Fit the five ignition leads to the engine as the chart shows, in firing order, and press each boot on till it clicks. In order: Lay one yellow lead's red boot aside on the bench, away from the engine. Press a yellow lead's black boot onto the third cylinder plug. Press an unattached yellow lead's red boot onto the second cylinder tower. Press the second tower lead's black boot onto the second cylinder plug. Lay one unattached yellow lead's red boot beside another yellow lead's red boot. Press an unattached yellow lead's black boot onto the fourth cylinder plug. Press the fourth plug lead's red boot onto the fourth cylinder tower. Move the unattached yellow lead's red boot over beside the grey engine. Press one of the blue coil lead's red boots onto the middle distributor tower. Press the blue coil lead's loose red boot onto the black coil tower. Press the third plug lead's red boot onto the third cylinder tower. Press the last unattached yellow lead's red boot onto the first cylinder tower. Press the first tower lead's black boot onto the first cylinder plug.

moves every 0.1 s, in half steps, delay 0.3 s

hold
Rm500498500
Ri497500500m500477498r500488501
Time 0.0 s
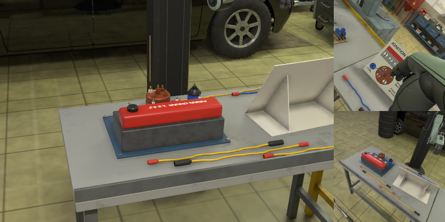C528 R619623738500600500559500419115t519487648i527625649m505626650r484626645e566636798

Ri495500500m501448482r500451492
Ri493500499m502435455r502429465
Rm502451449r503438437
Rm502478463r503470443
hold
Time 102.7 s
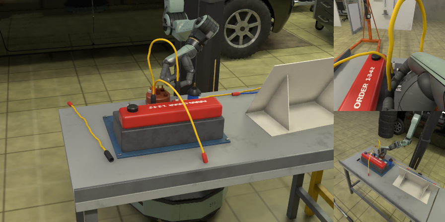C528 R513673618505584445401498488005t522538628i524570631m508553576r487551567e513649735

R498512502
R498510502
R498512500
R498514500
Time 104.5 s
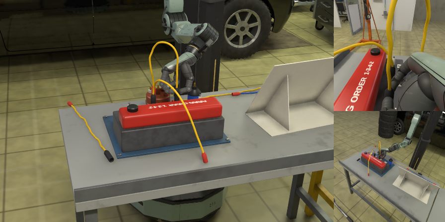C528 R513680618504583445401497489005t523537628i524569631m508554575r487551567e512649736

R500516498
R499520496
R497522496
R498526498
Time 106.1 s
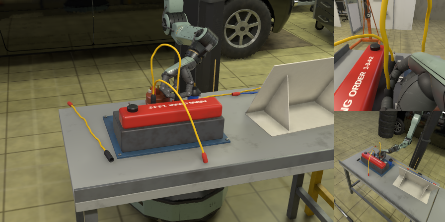C528 R513684618504583445401497489005t525537628i529569629m508554575r487551567e512649737

hold
hold
R500500500
hold
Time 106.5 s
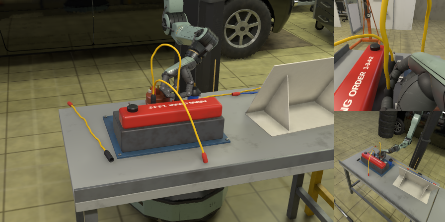C528 R513684618504583444401497489005t524537628i529569629m508554575r487551567e512649737

hold
hold
hold
R500500500
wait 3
Rt501511496i498489495
R497500496t500503499i499498499
R497500495t500499500i501500500
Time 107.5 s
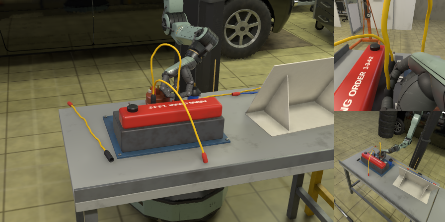C528 R513684618504583445401497489005t524538628i529569630m508554575r487551567e512649737

R497502496i501500500
Rt500499500i501500500
Rt500499500i500501500
Rt500496500i501504500m500500501r500500501
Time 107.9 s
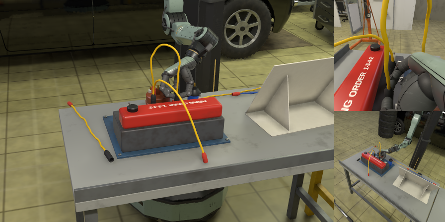C528 R513684618504583445401497489007t524536629i529570630m508554575r487551567e512649737

Rt500493501i500510500m500499506r500498505
Rt499493501i498510500m500499507r500497507
Rt498498500i496506500m500500507r500497508
R500496500t499502499i495501500m500500507r500499507
R499486504t499504499m500499506r500500505
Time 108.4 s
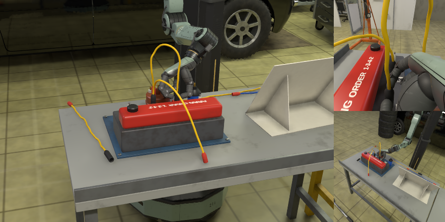C528 R513684617504583445401497489015t524531629i529577630m508554579r487550570e512649737

R498476511m500499505r500501504
R499470515i499500500r500500502
R502464518t500499500i499502500
R508460521t500498500m500500501
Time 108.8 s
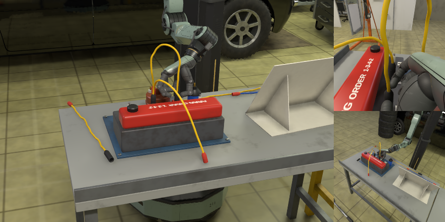C528 R512682618504583444401497488016t522531628i524580630m508553587r487548578e512649737

R511458526502498502500
R500460543i500501500
R479466559504496499500
R442482569508492498500
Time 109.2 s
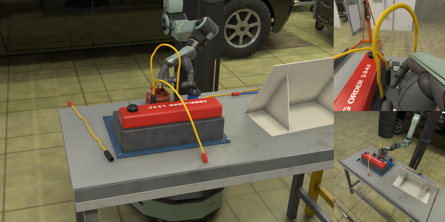C528 R514674622504583444401497488017t522531628i523581630m508552589r487548580e511650739

R411498565510488498500
R396508551510488498500
R395514535508490498500
R400520528508490500500
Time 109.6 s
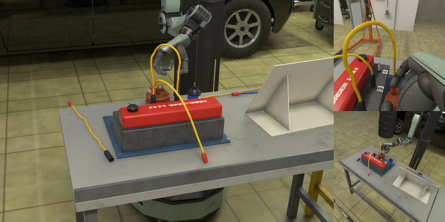C528 R506669635507586449401498483018t522530628i523582631m508552590r487548580e508651748

R401524526506490501500
R401526526506492501500
R401528526507492503500
R403530524505492503500
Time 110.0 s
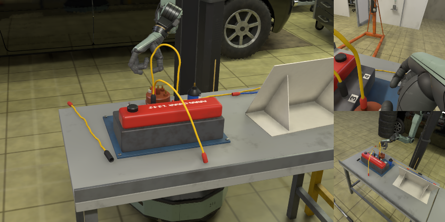C528 R483672644513589456403501474018t522530628i523582631m508552590r487548580e504652761

R403530524504492501500
R401530526504494501500
R400528528503494504500
R398526529503492504500
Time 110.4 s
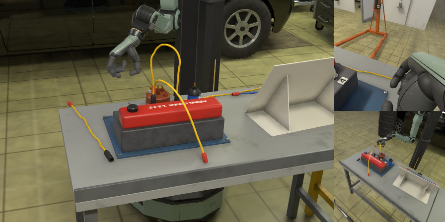C528 R462678650517590461406503467018t522530628i523582631m508552590r487548580e505652765

R394530530503490504500
R390536530503490504500
R390538532501490504500
R391538538501490504500
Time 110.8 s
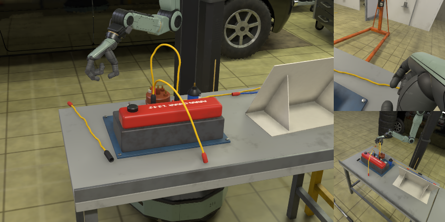C528 R440684657519591464408503460018t522530628i523582631m508552590r487548580e505652762

R396542541501490504500
R402546538501492504500
R418548531501492504500
R437548521499494504500
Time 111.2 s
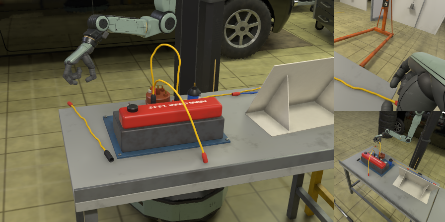C528 R417693665520592466412502452018t522530628i523582631m508552590r487548580e498652755

R467548507
R495544493500500502500
R506528489
R505510495
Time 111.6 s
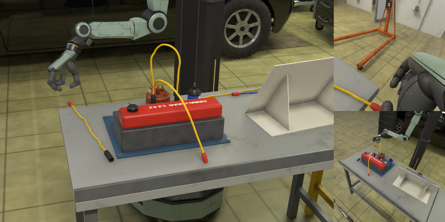C528 R400703671521592467415500447018t522530628i523582631m508552590r487548580e488651751

R502502500
hold
Rt500501500i500499500
R505516497500502500500
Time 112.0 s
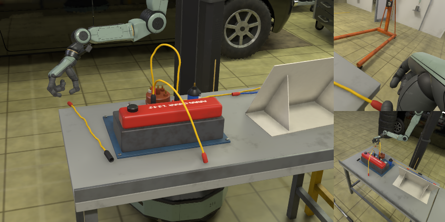C528 R401708669520592467415500447018t522530628i523582631m508552590r487548580e487650750

R511536494500504500500t501505499i501495498m500500498r500500498
R513544493500506500500t500500501i500499500m499500500r500500501
R511538492500506500500t500503499i500496499m500500499r500500499
R509530492t500499501i500502501m500500501r500500501
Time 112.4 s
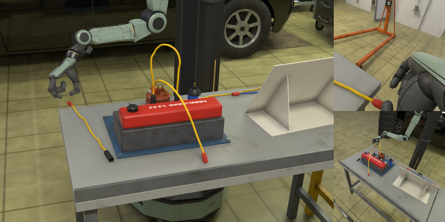C528 R402711669520592467415500448017t522531628i523581630m508552590r487548580e487650750

R507522493
R505514495i500502501
hold
hold
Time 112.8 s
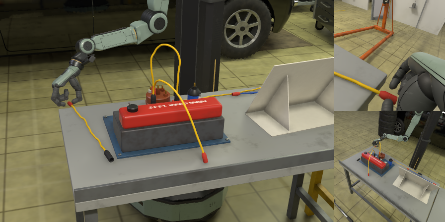C528 R404719667519592466413500451013t522533628i523579630m508552589r487548579e488650750

hold
hold
hold
Rt500503500i500497500
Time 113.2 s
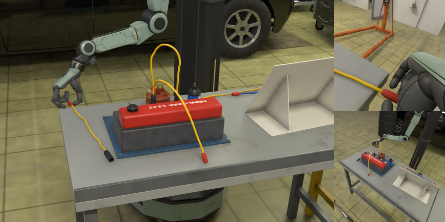C528 R404720667519592466413500451015t523532629i523581631m508552589r487548579e488650750

R498500500t499505500i500495500
Ri500495500
Rt500503500i501495500
Ri501495500
Ri501495500
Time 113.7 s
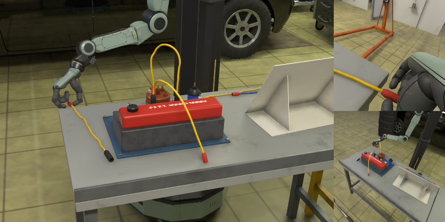C528 R404720667519592466413500451012t522535629i523578631m508552589r487548579e488650750

Rt500502500i500495500
Rt500503500i500495500
Rt500499499i500499499
R500496500t501503497i501496497m500500499r500500499
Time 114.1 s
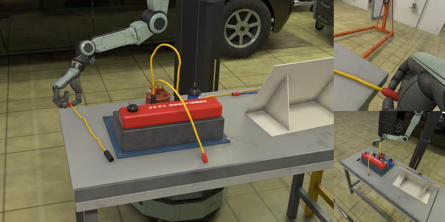C528 R404720667519592466413500451006t522538629i524572631m508552589r487548579e488650750

R499492504t501508495i502492495m500500496r500500497
R496488509t501512495i502490495r500500496
R494484511m500500496
R495488507t501511496i502490496m500500496r500500496
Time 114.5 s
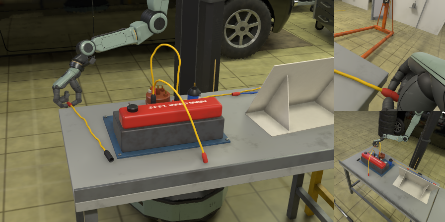C528 R404720667519592466413500451005t522537629i524570630m508552589r487548579e488650750

R498496502m500500496
Ri501489495m500500496r500500497
Rm500500496r500501497
hold
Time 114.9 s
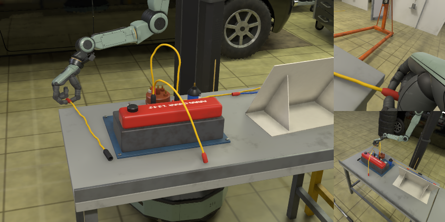C528 R403717669519592466413500451002t522540628i525568630m508553584r487548575e489651751

Rm500500497r500501497
Rm500501497r500501497
R498498502
R491488516504504501500
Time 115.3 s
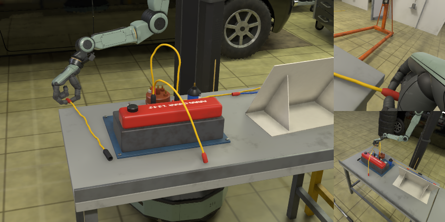C528 R403717669519592466413500451002t522540628i524568630m508553579r487549571e489651751

R480476535507510503500r500502499
R472464555509514504500
R467458568513518504500
R460456577515522505500
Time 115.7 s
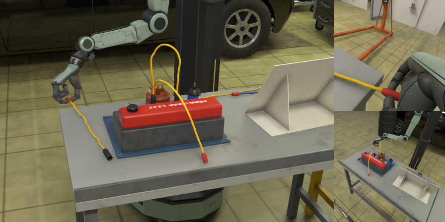C528 R402716670518593467412500452002t522540628i524568630m508554576r487550568e489651751

R460454584515524505500
R469452588515528505500
R481452587517530505500
R509456578519532504500
